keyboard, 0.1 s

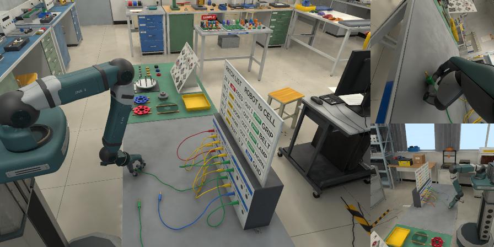R -212 892 820, 34 93 -14, 42 -1 91, 2, tips 18 34 105, 19 58 106, 6 43 71. Base. Camera 889, 1 58 81, 100 -1 0

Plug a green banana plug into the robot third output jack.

> d1 i2 e5 j4 x2 index -1 0 1
